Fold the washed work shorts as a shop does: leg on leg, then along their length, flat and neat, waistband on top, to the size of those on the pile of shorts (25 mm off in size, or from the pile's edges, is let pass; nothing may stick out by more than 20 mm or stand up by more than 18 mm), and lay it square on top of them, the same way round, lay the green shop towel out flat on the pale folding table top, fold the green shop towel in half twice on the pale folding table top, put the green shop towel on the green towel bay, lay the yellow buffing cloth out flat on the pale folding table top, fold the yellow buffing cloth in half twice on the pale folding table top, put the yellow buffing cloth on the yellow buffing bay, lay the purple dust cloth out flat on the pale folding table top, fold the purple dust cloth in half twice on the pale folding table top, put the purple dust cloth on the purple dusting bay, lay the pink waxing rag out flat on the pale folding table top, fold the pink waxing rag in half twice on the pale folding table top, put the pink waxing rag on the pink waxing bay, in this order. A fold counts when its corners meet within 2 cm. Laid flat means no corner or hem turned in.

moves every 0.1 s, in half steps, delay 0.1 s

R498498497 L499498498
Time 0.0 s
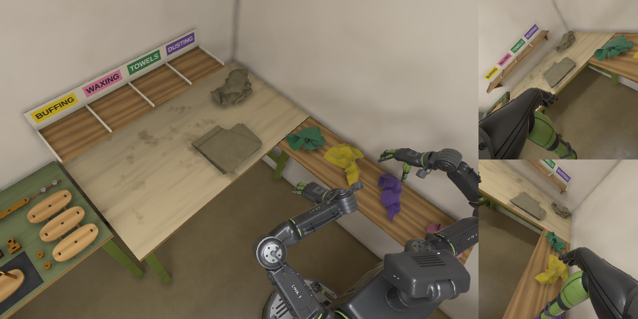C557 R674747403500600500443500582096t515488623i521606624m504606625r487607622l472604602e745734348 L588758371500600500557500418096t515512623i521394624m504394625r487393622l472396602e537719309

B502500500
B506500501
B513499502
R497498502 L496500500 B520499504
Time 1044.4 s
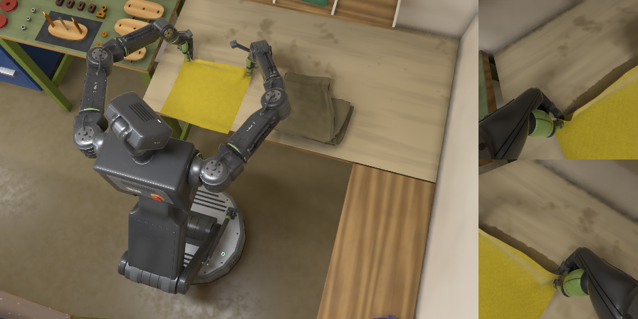C569 R481904506470590468517538591000t510542624i520552626m506545563r490543556l478542551e504832426 L417904525508590457464462415000t511457624i518449626m506455563r490457556l478458551e353832472

R505510524 L503512522
R503508516498500500500 L503506516498500502500
R502502508 L500500508
hold
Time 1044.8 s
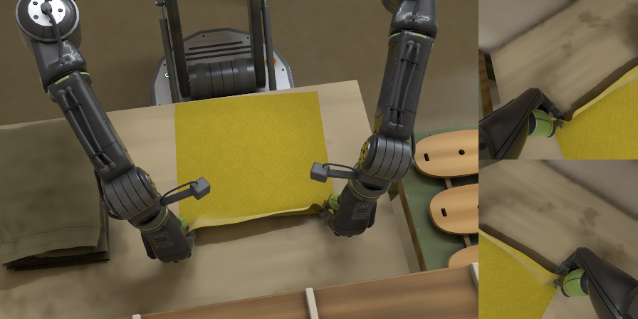C568 R473727305514589544522540411000t510542624i520552626m506545563r490543556l478542551e425656372 L540727314474589538497460591000t511457624i518449626m506455563r490457556l478458551e568657391

L500498504
hold
hold
hold
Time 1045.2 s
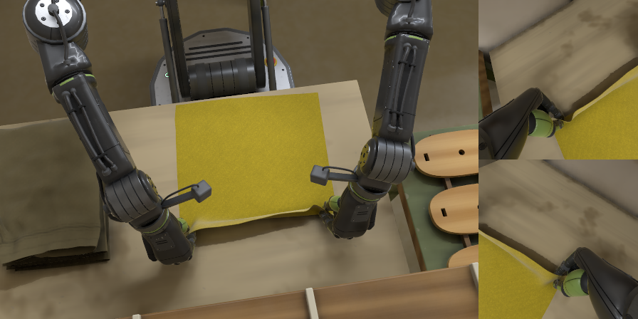C568 R473728305514589544522540411000t510542624i520552626m506545563r490543556l478542551e427657372 L540728314475589538497460591000t511457624i518449626m506455563r490457556l478458551e566657391

hold
R499496504
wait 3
R497496501 L499496502
R498494499 L499494502497500501500
R499494497498500499500 L499492504
R499492497496500500500 L500492504496500499500
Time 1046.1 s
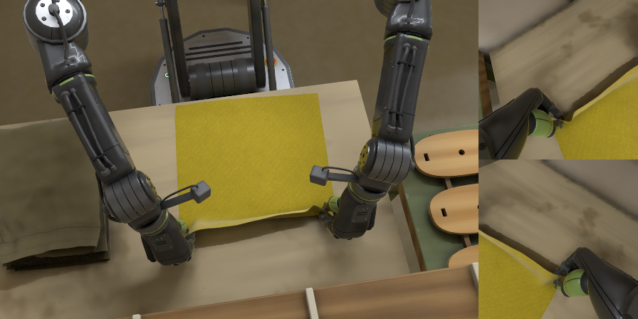C568 R473727304514589544522540411000t510542624i520552626m506545563r490543556l478542551e427657371 L540727314474589537497460592000t511457624i518449626m506455563r490457556l478458551e567657391

R498492499 L499492504496500499500
R498492499498500499500
L499496502497500501500
hold
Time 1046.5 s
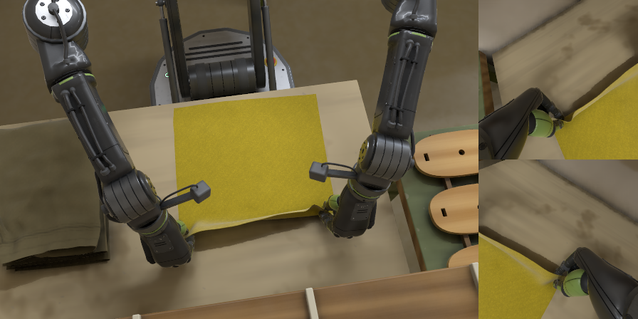C568 R473726303514590542522538410000t510542624i520552626m506545563r490543556l478542551e427656371 L539727313475590536497462592000t511457624i518449626m506455563r490457556l478458551e568656391

hold
hold
hold
R500496504498500499500t506512496i499486495 Lt505488496i501513495
Rt506506498i499492497m500499503r500499502l500500501 Lt504495498i500507497m500500502r500501502l500501501
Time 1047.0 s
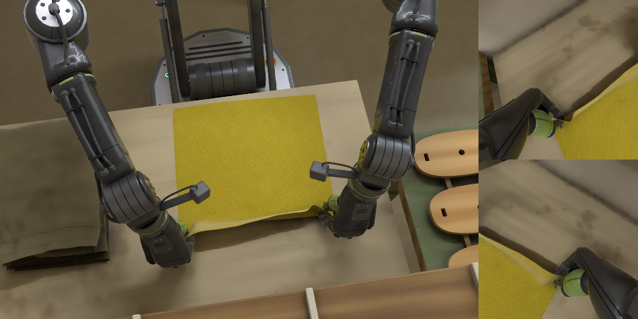C568 R473726303514590542522538410000t510542624i520552626m506545563r490543556l478542551e427656371 L539727313474590535497463593000t511457624i518449626m506455563r490457556l478458551e569656392

R501498503498500499500t506494500i498504499m500499506r500498506l501498505 L499496502t504507500i498494500m500501506r500501504l501502506
Rt506486500i497516500m500498508 Lt504514500i498485500m500503509r500504507l501502505
R504498501498500499500t506486500i497515499m500499508l501498506 L499496502498500499500t504515501i498485500m500501508r500502507l500501503
R504498501496500499500m500500503r500500502 L499496502t501510500r500501505l500500502
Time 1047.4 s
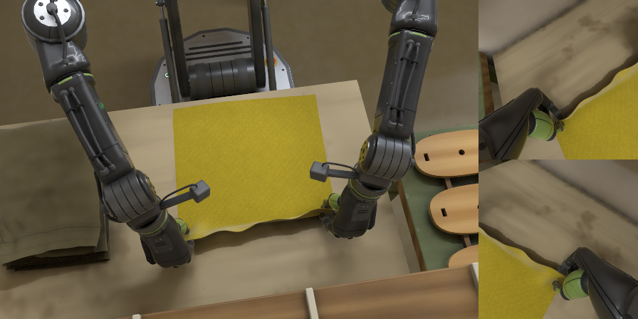C568 R473726303515590541522537410000t514536624i517557625m506543568r490541561l479540555e426656371 L539726313474590535497463593000t514464624i516443625m506457569r490459560l479460555e569656391

R502498501496500500500i500503500m500500502r500500502l500500502 L502496501498500499500r500499503l500500502
R500498500496500500500t500499500m500501502r500500502l500500502 L501498498498502499500t500501500i500499500m500500502r500500502
R503498499496500499500i500499500r500500502l500500501 L501498498496502499500m500500501l500500502
R499498497496500499500r500500502 L503496499496500500500
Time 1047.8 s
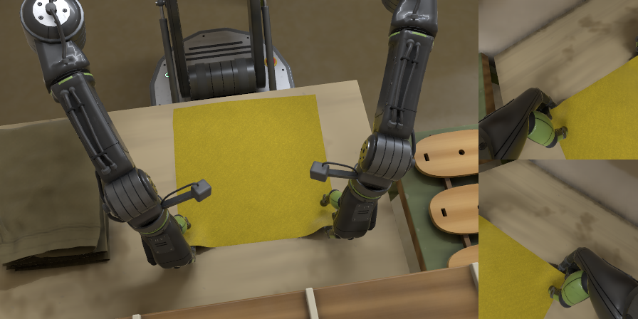C568 R474726302515591538522535409013t515527624i515568625m507543573r490541564l479539559e426656372 L540726312475591534497464593014t515473624i515433625m506457574r490460566l479461558e568656391

R497496492492500499500r500500502 L509496495491498501500t500499500
R494494489486500497500 L509496493486500498500l501500501
R486494486484500496500 L516496492483500500500
R479494483484500496500 L522496489483500500500
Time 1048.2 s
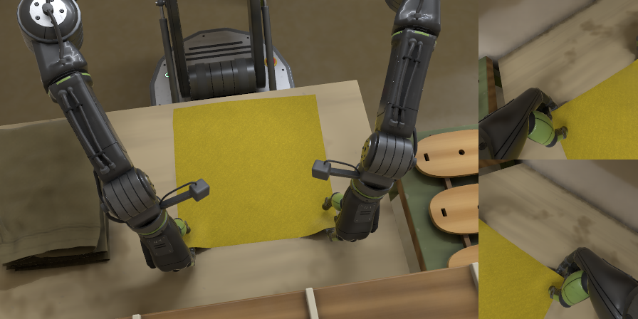C568 R473726299517593532523528407013t515527624i515567625m507544574r490540566l479539559e422656372 L541726310476593527497472596013t515473624i515433625m506457574r490460566l479461559e572656393

R479496483483500495500 L523498490483500500500
R478494485481500494500e471496503 L523494492481500499500e523496512
R477480488476500495500 L526480493477500499500
R478460491473500493500 L525460497472500500500
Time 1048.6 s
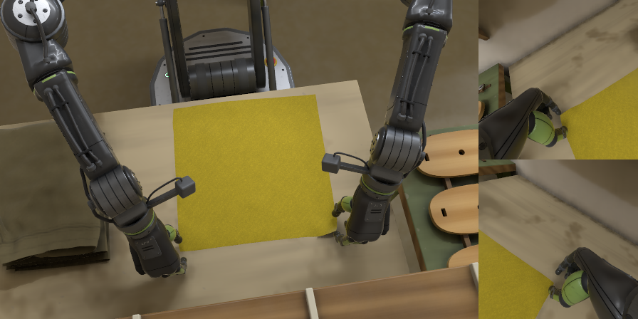C568 R469726295520596521524516404013t515527624i515567625m507544574r490540566l479539559e417656373 L546726307476596516497483598013t515473624i515433625m506457574r490460566l479461559e577655395

R482452501474500494500 L516450504474500500500
R487450512478500495500 L506448513478500500500
R491448529481500494500 L500446528481500499500
R493448545485500494500 L495448545483500500500e544452535
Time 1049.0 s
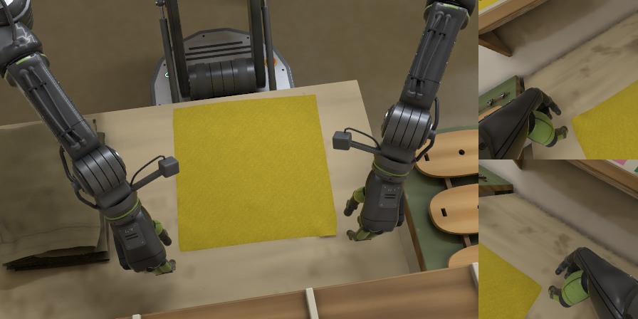C568 R465717293523597503524497403013t515527624i515567625m507544574r490540566l479539559e405649375 L549717307476597498497501600013t515473624i515433625m506457574r490460566l479461559e587649401

R493450555487500495500 L492450557485500500500
R494452558488500497500 L493452560487500501500
R495460554490500498500 L493460553491500501500
R497466544493500497500 L494464543494500500500
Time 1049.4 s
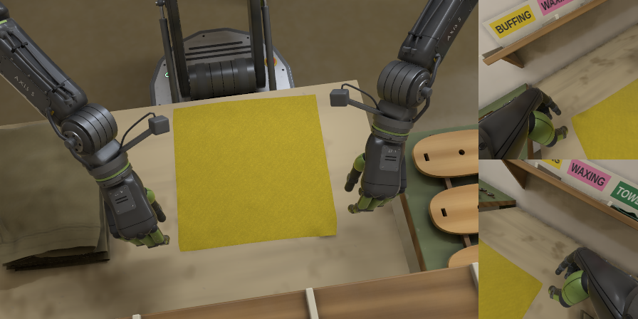C568 R464707303526596492524486404013t515527624i515567625m507544574r490540566l479539559e392641382 L548706317477596486497514599013t515473624i515433625m506457574r490460566l479461559e598640410

R498482525e485490511 L495478522
L499492508
hold
R499500502
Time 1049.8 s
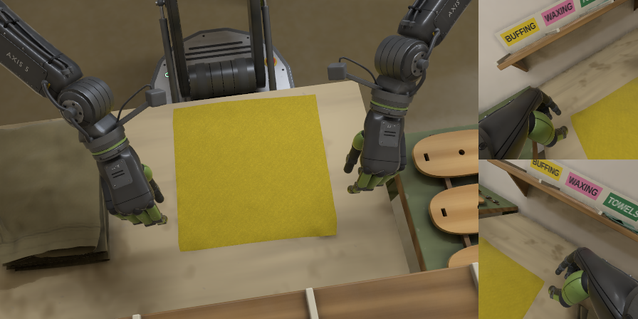C568 R464702309528595489523482404013t515527624i515567625m507544574r490540566l479539559e388639385 L548702322477596483497517599013t515473624i515433625m506457574r490460566l479461559e601639415

B499500500
B490500499
B476499498
B466498497
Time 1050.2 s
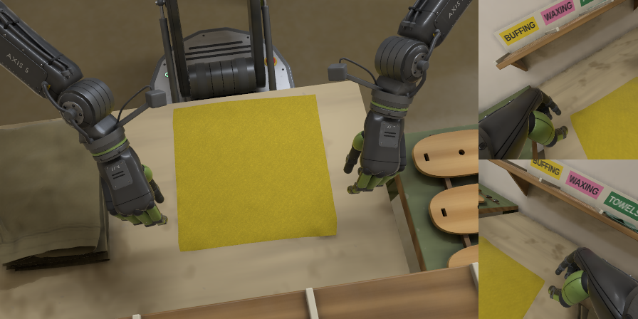C568 R463703310528596489524483404013t515527624i515567625m507544574r490540566l479539559e387639386 L547702323477596484497516599013t515473624i515433625m506457574r490460566l479461559e601639416

B467498498
B478499499
hold
L502512484502500501500
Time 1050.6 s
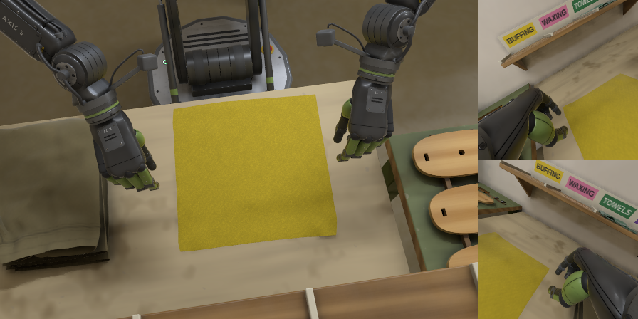C568 R459701325528595488523481404013t515527624i515567625m507544574r490540566l479539559e384639400 L544700338477596483498517598013t515473624i515433625m506457574r490460566l479461559e599639428

L503510486
hold
hold
hold
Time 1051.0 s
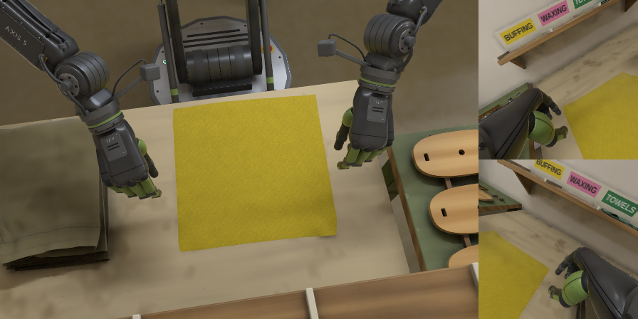C568 R460703321527596490523483404013t515527624i515567625m507544574r490540566l479539559e385639399 L544703334477596484498516599013t515473624i515433625m506457574r490460566l479461559e598639427

hold
hold
hold
hold
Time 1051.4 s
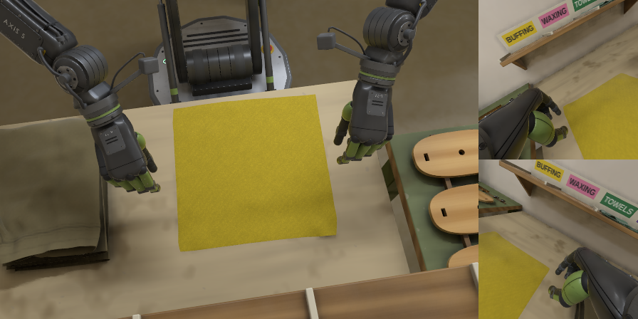C568 R460702323528595489523482404013t515527624i515567625m507544574r490540566l479539559e385639399 L544702335477596483498517599013t515473624i515433625m506457574r490460566l479461559e598639428

R501500518t500488500i500512500 L495500517t500512500i500488500
R505504536500502500500 L490504535500498500500
R507510552500504500500 L484510550500496500500t500510500
R509516562502504501500 L479512556500496500500
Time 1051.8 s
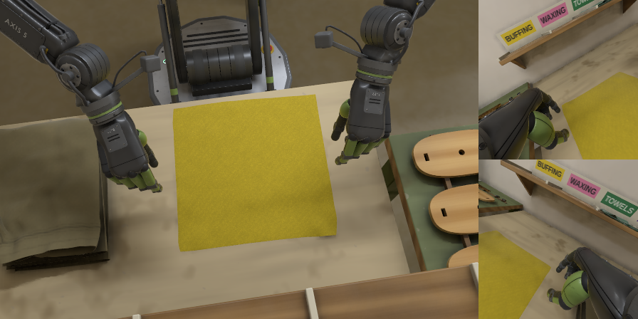C568 R460703326527596489522482404026t515518624i515576625m507544574r490540566l479539559e383640400 L543703339477596483497516599026t515481625i515424626m506457574r490460566l479461559e600640429

R510518571502504501500 L479518563502494501500
R510520577502504501500e481514514 L478524571502494501500e516516519
R507520578502504501500 L479526573502494501500
R506524580502504501500 L476526575502496501500
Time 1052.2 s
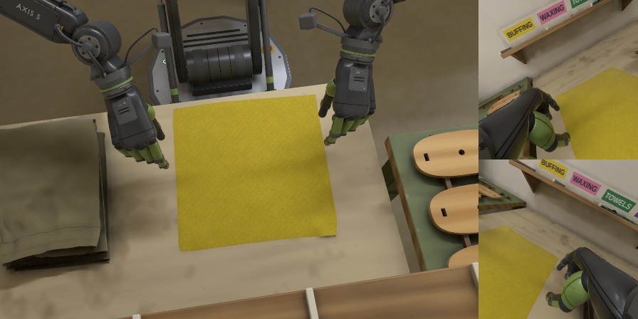C568 R462707341527596489519483403031t515515624i515578625m506544574r490540566l479539559e379644403 L539707352477596483493516598031t515485624i515421625m506457574r490460566l479461559e604644434

R506526582503504499500 L476526575502496501500
R506524582503504499500e490518509 L478524575502494501500
R505520578502504501500 L478520571e503516508
R506516571502504501500 L479518563502496501500
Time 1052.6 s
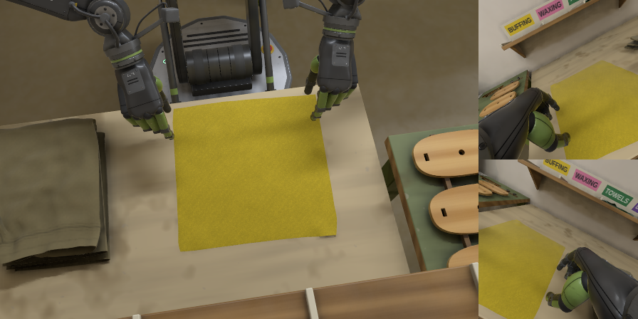C568 R464713360527596489515485402031t515515624i515579625m506544574r490540566l479539559e375650407 L533714370477596483488515598031t515485624i515421625m506457574r490460566l479461559e607650438

R505512556 L483512547
R505510541502502501500 L488512536502498501500
R504506523 L492506520
hold
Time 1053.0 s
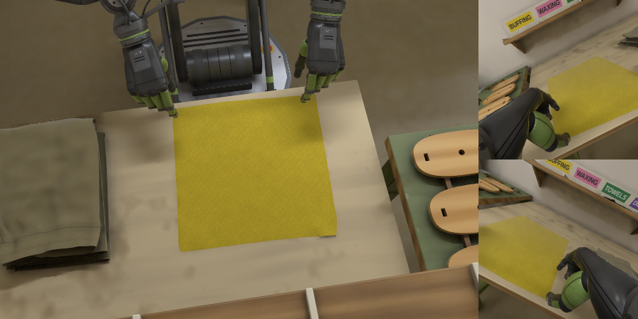C568 R465716371526596489513486402031t515515624i515578625m506544574r490540566l479539559e375653407 L530716379477596483486514598031t515485624i515421625m506457574r490460566l479461559e607653439

hold
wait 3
R502500501
hold
hold
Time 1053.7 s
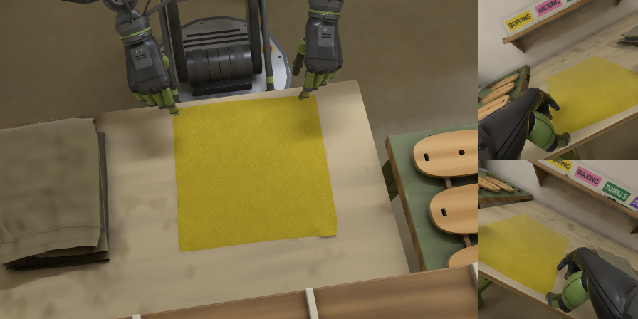C568 R465716371526596490514486402031t515515624i515579625m506544574r490540566l479539559e375653406 L530716379477596483487514598031t515485624i515421625m506457574r490460566l479461559e607653439

hold
R506504502506500502500 L504504500503500497500
R514512503509500504500 L510512497508498497500
R518520503514500508500 L516522493514498497500
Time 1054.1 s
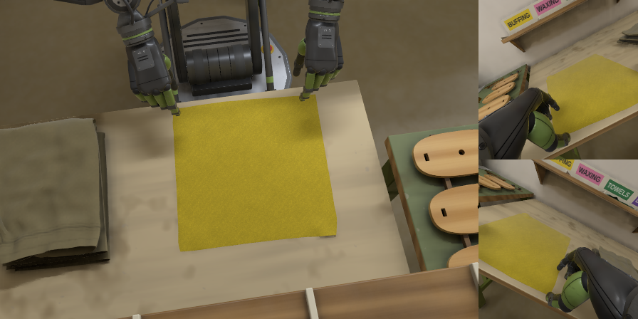C568 R466717371525597492514489402031t515515624i515579625m506544574r490540566l479539559e376653406 L530717379478596485487512598031t515485624i515421625m506457574r490460566l479461559e607652438

R520526504518500509500 L518526492521500496500
R519528501520500510500 L516526493523500496500
R515526500520500510500 L510522496521500496500
R509520499514500508500 L504520500512500496500
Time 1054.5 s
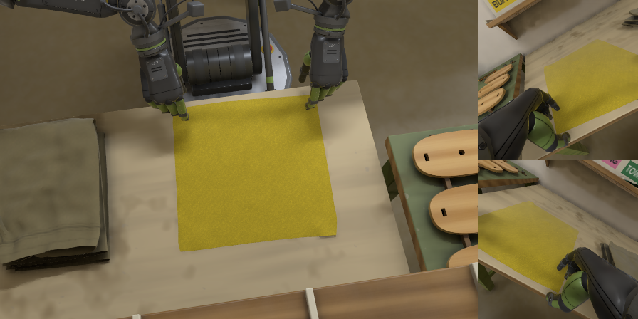C568 R470724372518598505514503401031t515515624i515579625m506544574r490540566l479539559e383653400 L534723378481598500486498599031t515485624i515421625m506457574r490460566l479461559e605651436

R503516499 L499516502505500498500
R499516502 L499514504
R497514503 L501510503
R497508503 L499506502
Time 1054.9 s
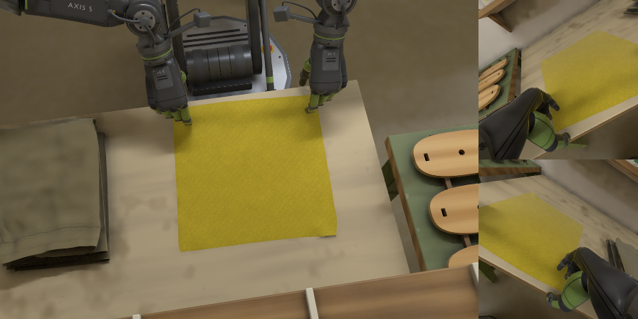C568 R471728372516598510514507401031t515515624i515579625m506544574r490540566l479539559e386654398 L534727378482598504486493599031t515485624i515421625m506457574r490460566l479461559e604652434

R499502502 L499504502
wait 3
R499500502 L499498502
L499500502
R499502502 L500502500
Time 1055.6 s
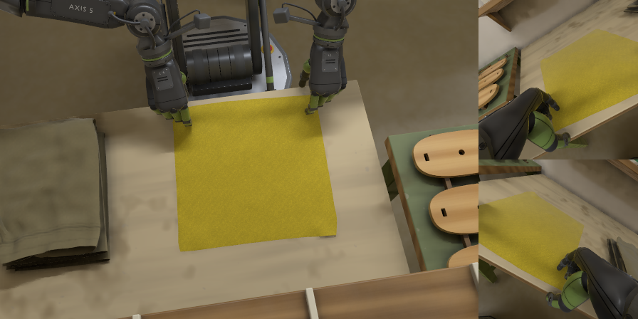C568 R471729372516598509514507401031t515515624i515578625m506544574r490540566l479539559e386655398 L534728378482598504486494599031t515485624i515421625m506457574r490460566l479461559e604653434

L500502500
R499502502 L499502502
L499502502
Ri500501501
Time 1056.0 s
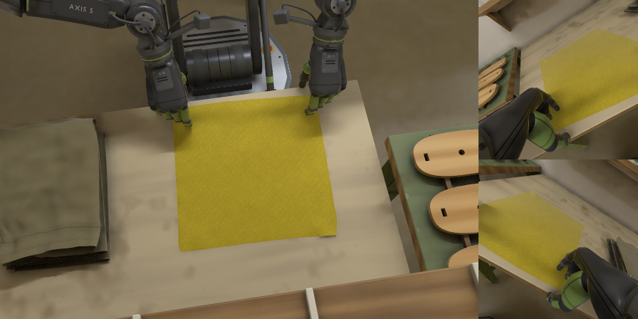C568 R471729372516598509514507401031t515515624i515578625m506544574r490540566l479539559e386655398 L534729378482598503486494599031t515485624i515421625m506457574r490460566l479461559e604653434

L499502502
R496504505 L497502507
R493504512i500502500 L492502514
R489502517i499502500 L490502520
R488502519 L489502522i500501500
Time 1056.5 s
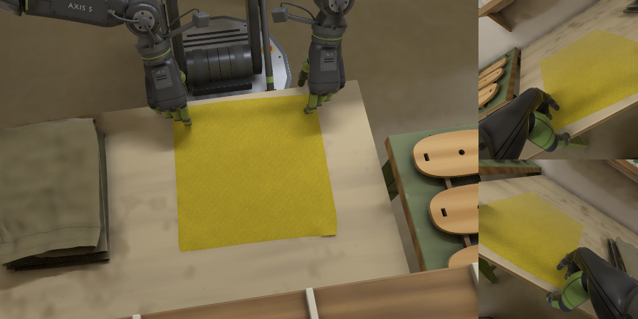C568 R470729373516598509514506401032t515515624i515580626m506544574r490540566l479539559e386655398 L534729379482598503486494599032t515485624i515420625m506457574r490460566l479461559e604654434

R488504519 L488502523
R491504518i500499500 L488502523i500502500
R489504517i500498500 L489502522
R488502519i500497499 L489502522
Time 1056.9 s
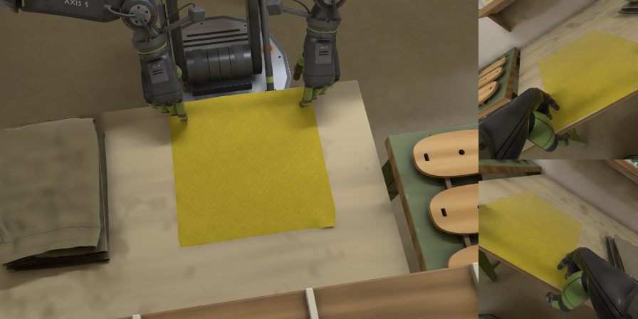C568 R468729376516598508514506401033t515515624i515581626m506544574r490540566l479539559e384656400 L531729383482598503486494599032t515485624i515420625m506457574r490460566l479461559e604655434

R488504519 L488502523i500502500
R490502520i500497500 L490502524i500503500
R490502520 L490502524
R491502518 L489502522
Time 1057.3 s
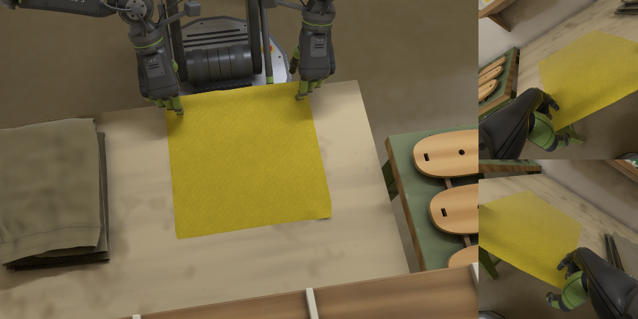C568 R466729379516598509514506401032t515515624i515579625m506544574r490540566l479539559e381656402 L529729387482598503486494599031t515485624i515421625m506457574r490460566l479461559e604656435

R492504514 L491502518
R494504509
hold
hold
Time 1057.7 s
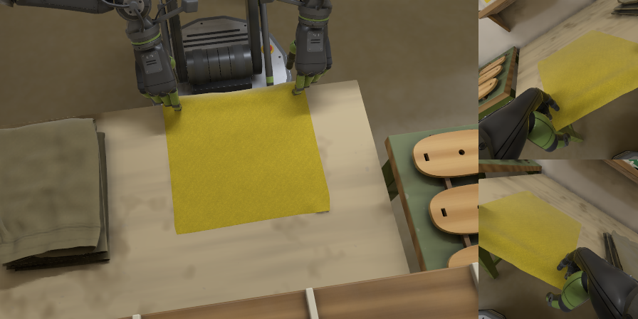C568 R465729381516598508514506401031t515515624i515579625m506544574r490540566l479539559e380656403 L528729390482598503486494599031t515485624i515422625m506457574r490460566l479461559e604657434

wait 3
R497498507496500500500 L500498506496500499500
R496494511490502498500 L500492511490500498500
R497488514482502497500 L501486513482500497500i501500500
R497486514476500497500i500501500 L500484515476502497500i500499500
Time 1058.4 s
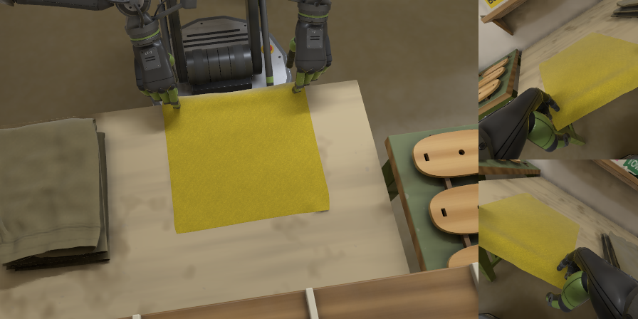C568 R464728382517598503513501401031t515515624i515577625m506544574r490540566l479539559e379657404 L528728391483599498486500599030t515485624i515423625m506457574r490460566l479461559e604657435

R494490515472500495500 L500492515471502497500
R493496512468500494500 L501498513468500498500
R491502511466500493500e491532516 L503504514468500498500i500499500e502534516
R491508511468500494500 L503508514468500498500
